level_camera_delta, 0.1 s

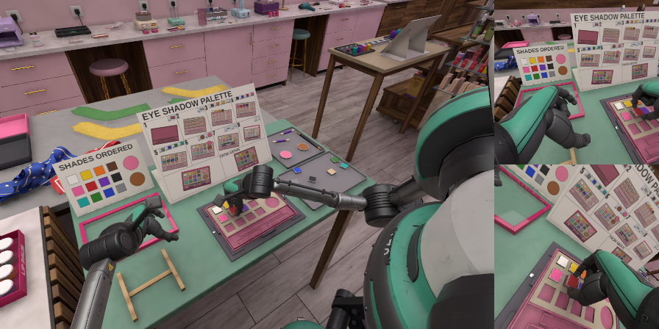R -23 617 505, 0 100 0, -52 0 85, 11, tips 15 28 125, 15 65 125, 7 44 67, -10 42 59, -22 40 54. L -189 551 391, 46 82 34, 60 0 -80, 45, tips 15 -6 124, 15 -87 126, 6 -44 74, -10 -40 66, -22 -39 59. Base. Camera 658, 2 66 75, 100 -3 0

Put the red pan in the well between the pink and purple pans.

R501503501500500500489t501506498i501493498m500500500r500500500l500500501 L500500500t500500500i500500500m500500500r500500500l500500500
